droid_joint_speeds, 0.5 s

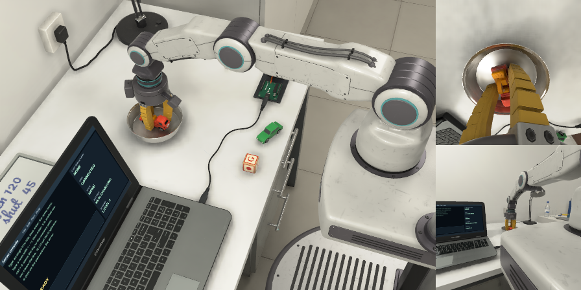R joints 7 85 35 60 -1, 646 -74 29, 1 0 -100, -12 -99 0, 37. Torso joints 530. Camera 134 768 1072, 24 -60 -77, -94 -34 -3

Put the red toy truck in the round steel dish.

[0.00, 0.00, -0.01, 0.01, 0.00, 0.50, 0.000]
